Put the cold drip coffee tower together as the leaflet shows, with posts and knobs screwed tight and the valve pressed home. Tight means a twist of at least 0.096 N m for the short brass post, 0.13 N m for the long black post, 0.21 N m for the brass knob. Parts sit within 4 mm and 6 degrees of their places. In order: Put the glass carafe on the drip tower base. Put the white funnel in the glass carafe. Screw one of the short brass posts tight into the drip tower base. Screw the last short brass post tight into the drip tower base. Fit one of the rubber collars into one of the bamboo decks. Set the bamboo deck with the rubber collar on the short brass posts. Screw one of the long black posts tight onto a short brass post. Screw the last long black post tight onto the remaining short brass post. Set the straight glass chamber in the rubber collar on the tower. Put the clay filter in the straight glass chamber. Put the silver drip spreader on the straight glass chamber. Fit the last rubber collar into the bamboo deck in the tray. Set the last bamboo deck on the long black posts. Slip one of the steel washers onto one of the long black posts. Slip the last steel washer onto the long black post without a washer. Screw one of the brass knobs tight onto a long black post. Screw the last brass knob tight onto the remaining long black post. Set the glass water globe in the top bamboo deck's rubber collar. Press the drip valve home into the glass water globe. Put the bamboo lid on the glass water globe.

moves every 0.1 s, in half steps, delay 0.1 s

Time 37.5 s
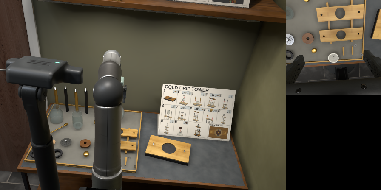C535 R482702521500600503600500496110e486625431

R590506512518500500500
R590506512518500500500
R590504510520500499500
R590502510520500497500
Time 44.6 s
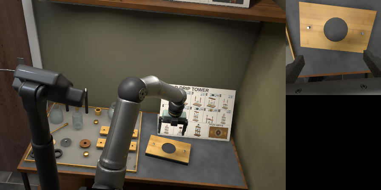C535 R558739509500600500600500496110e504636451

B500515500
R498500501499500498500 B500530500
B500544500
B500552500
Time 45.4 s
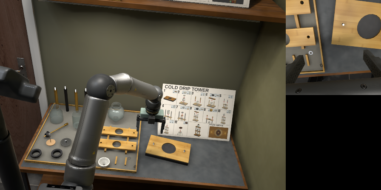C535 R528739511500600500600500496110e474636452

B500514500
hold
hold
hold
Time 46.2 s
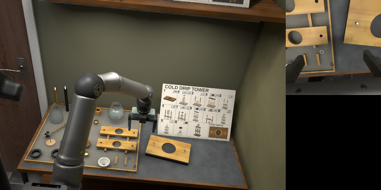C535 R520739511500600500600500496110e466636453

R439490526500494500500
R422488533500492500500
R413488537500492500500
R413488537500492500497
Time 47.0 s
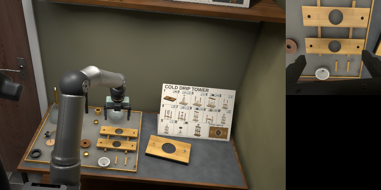C535 R488734524501600500600499506104e454633452

R415490539501490502500
R416492536500492500500
R416496536500494500500
R414502535500496500496
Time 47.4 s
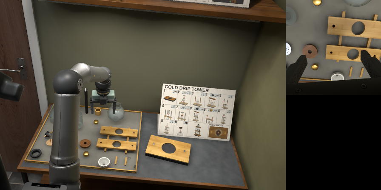C535 R467732534500600500599500513100e448634453

R414504535500496500500
R412504535
R414506535501496502500e463520524
R414506535501496502495
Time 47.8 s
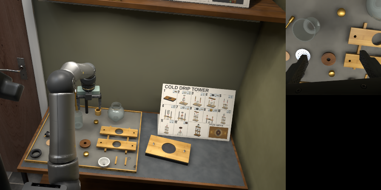C535 R448733542500600500599500516096e441638458

R414506535500496500500
R414506535
R412504535500498500500
R412504535500496500496
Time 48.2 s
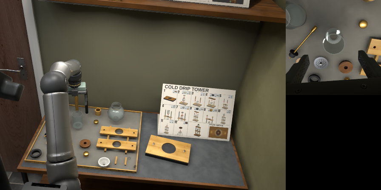C535 R429734549500600499598500518091e433643463

R412506535
R414506535501496502500
R416510534
R423516530502498499500
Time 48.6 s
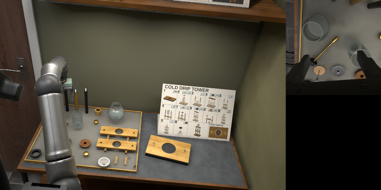C535 R412735556500600499598500521087e426652470

R440524522
R463526516500498500503
R484518508
R495506503501500502496
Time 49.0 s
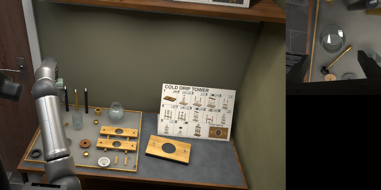C535 R398740562501600499598500522090e420661476

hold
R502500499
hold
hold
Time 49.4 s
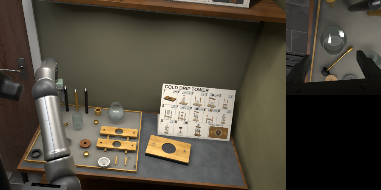C535 R398740562500600499598500522085e419661476

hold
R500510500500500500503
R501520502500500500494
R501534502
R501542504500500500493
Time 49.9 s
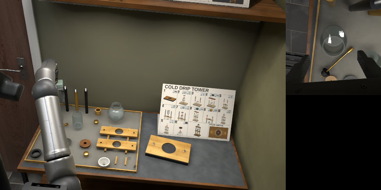C535 R398742562500600499598500522081e419662476

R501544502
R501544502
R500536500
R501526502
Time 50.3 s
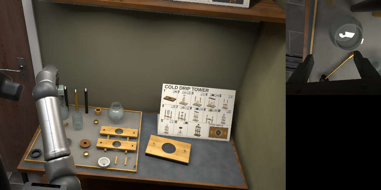C535 R398752562500600499598500522074e419665479

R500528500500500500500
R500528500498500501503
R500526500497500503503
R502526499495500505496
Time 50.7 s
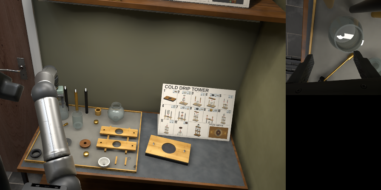C535 R398752562502600502598498521074e417665478

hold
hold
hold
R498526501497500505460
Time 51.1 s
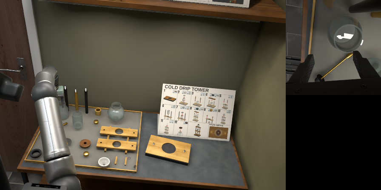C535 R399752562502600501598498521072e418665478

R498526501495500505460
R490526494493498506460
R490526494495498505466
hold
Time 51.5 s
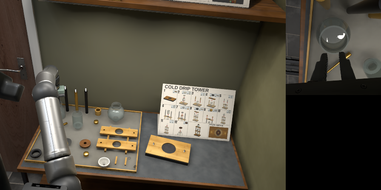C535 R399752563502600501598498521011e418665478

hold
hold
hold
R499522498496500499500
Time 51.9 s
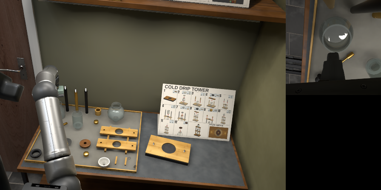C535 R398752563500600502598500522000e419665478

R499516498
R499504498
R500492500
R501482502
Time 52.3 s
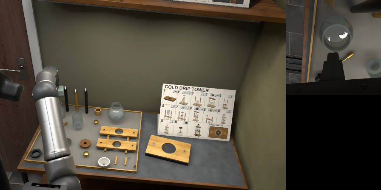C535 R398752563500600500598500522000e419665478

R503474503500500500530
R503478510
R502484516500500500540
R502490522500500500533
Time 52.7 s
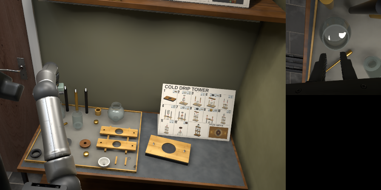C535 R399747564500600500598500522030e419665478

R504492524500500500531
R504496522
R502496516
hold
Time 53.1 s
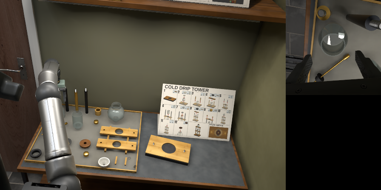C535 R399745568500600500598500522080e420669482

hold
R500500500
hold
hold
R500504500504506501500
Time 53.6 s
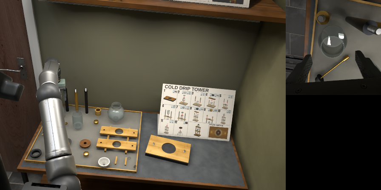C535 R399745569500600500598500522080e420671482

R499508502508510500503
R497510505513516501500
R498514507517522502495
R500516506519524503500
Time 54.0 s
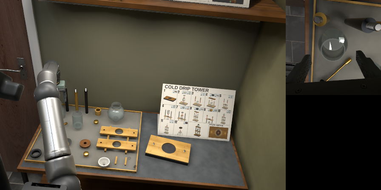C535 R399747570500600507599499512083e419668480

R499516504518522504500e479480476
R501522504513516501500
R499528502508510500500
R501528502504506499500
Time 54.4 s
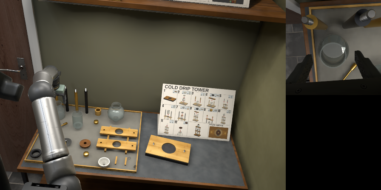C535 R399751571500598519600500498078e416664476

R501520502502502499500
R500510500
hold
hold
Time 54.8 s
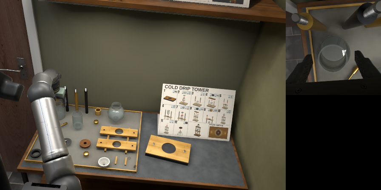C535 R399755571501598520600500496078e414665476

R500500500
R500500500500500500460
R500500500500500500460
R500500500500500500460
R500502500500500500490
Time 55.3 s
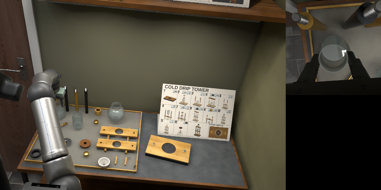C535 R399755571501598520600500496051e414665476

R500502500500500500490
R500500500500500500490
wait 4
R501488498
R501472496
R500452492
R499438488
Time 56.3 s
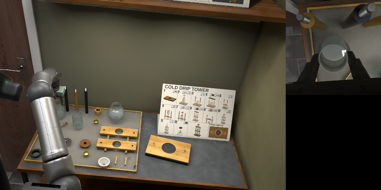C535 R399752571501598520600500496051e415663475

R501430479
R503430472
R507428463
R511428456
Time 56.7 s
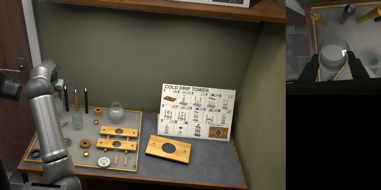C535 R400736565501598520600500496051e416655469

R518432452
R527440452
R546460455
R566480458
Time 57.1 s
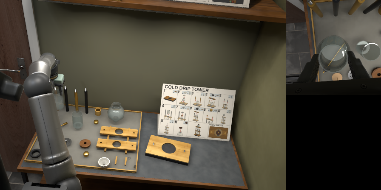C535 R405722555501598520600500496051e420643458

R576494459
R581498460
R583500460
R583500460
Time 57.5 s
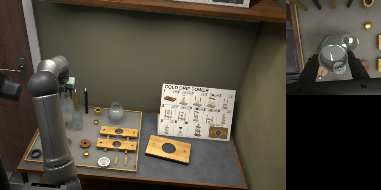C535 R419721547501598520600500496051e429635449

R583498460
R583500460
R581500462
R581500462
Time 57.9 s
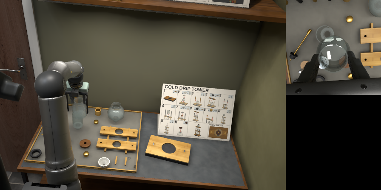C535 R440721537501598520600500496051e437630442

R583502468
R587506475
R588510481
R587510485
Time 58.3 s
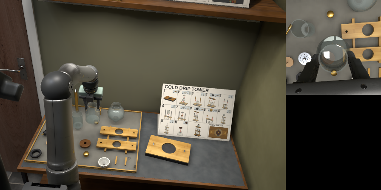C535 R459722531501598520600500496051e444627437

R588510487
R588512487
R588512487
R585512486e519506518
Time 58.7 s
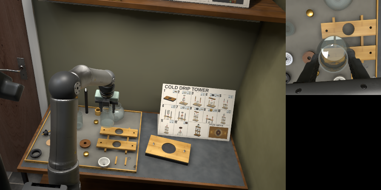C535 R478725528501598520600500496051e449627439

R587512485
R590512487
R592512486
R590512487
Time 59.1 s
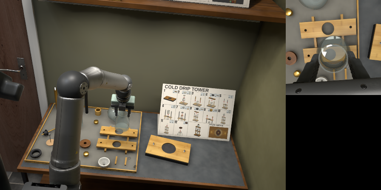C535 R498728525501598520600500496051e454629443

R590512487
R587512485
R587512485
R588512487
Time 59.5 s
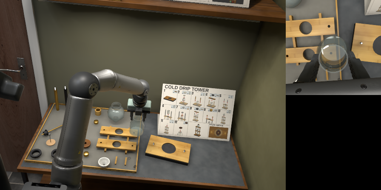C535 R517730522500598520600500496051e463632448

R590512487
R590512487
R590512487
R586516488e545532523
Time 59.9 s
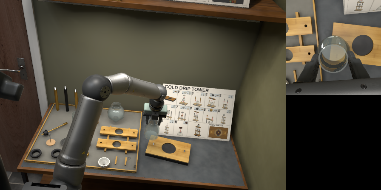C535 R537733519501598520600500496051e473637453

R581526487
R576538489
R565544489
R551544491
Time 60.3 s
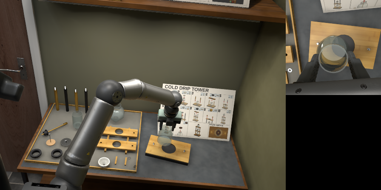C535 R555740516500598520600500496051e484645458

R529536492
R511524495
R502510499
R500502500
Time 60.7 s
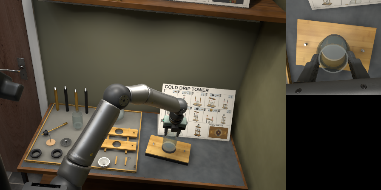C535 R560747515501598520600500496051e490650460

hold
hold
R501502502
R502504501
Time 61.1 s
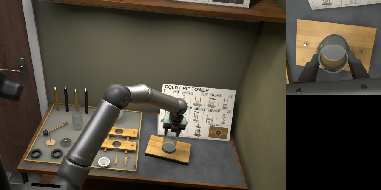C535 R560748515501598520600500496051e490650460

R502508499
R500510500
R500510500
R500510500
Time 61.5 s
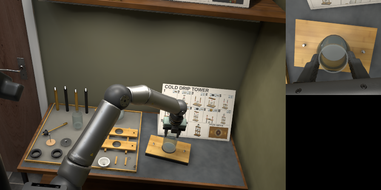C535 R560750515501598520600500496051e491651461

R500508500
R500506500
hold
hold
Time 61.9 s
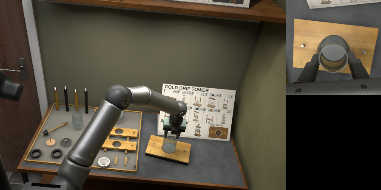C535 R560751515501598520600500496051e492652461

hold
R498500501
R498502501
hold
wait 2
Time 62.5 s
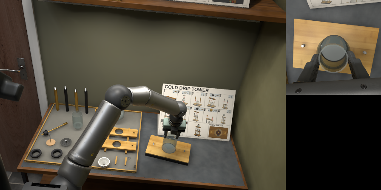C535 R560752515501598520600500496051e492652461

R500500500500500500529
hold
hold
hold
hold
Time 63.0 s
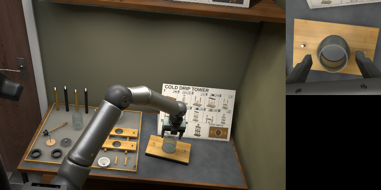C535 R560752515501598520600500496080e492652461

hold
R500486500
R499470498
R495456495
R486450493
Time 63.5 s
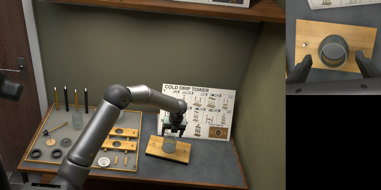C535 R560747515501598520600500496080e491651460

R461460483496500501500
R434478476490500501500
R416490472488500501500
R412498471490500501500e438464483
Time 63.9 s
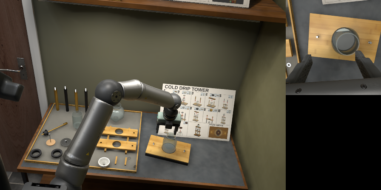C535 R549740511501599516600500496080e483643456

R413504467490500501500
R411510467490500501500
R413516467492500502500
R415522466494500502500
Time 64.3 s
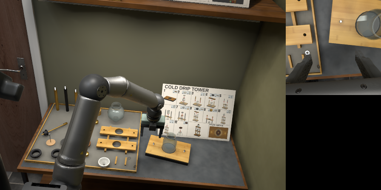C535 R530742504501600509600500496080e471636451

R415524468494500502500
R415524468494500502500
R415524468
R415526466496500499504
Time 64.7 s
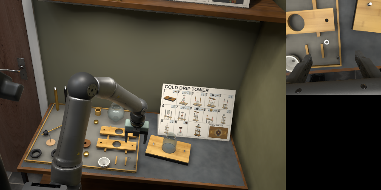C535 R513746498500600506600500495080e462631445

R415526466494500500500
R415524468494500502500
R417524468494500502497
R420526469
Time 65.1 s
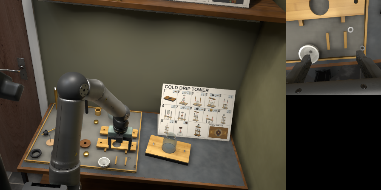C535 R492752489500600502600500495084e456628439

R429534475496500501500
R445540481
R463540491
R476530496
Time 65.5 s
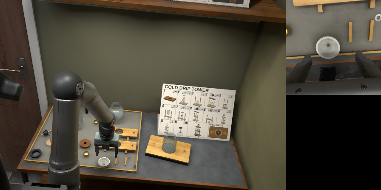C535 R478760485500600499600500495081e452627439

R489516499
R498504499
hold
hold
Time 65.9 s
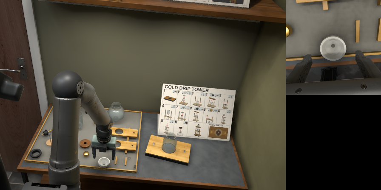C535 R476763484500600500600500495081e451629442

R500510500500498500503
R500520500500498500495
R500530500
R500536500500500500492
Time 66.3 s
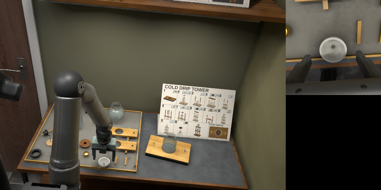C535 R476766484500600499600500496076e451629444

R500532500
R501522502e500512523
R500510500
hold
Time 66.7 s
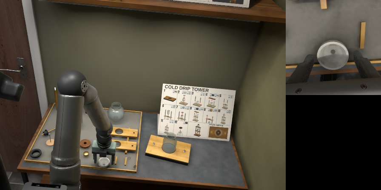C535 R476772484500600499600500496075e453633450

hold
hold
R500502500500500500460
R500502500500500500460
R500500500500500500460
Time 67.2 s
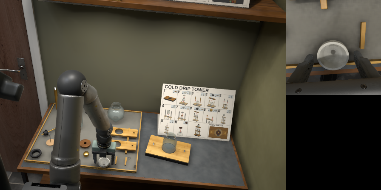C535 R476773484500600499600500496067e453633451

R500500500500500500490
R500500500500500500490
R500500500500500500490
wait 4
R501486502
R501470504
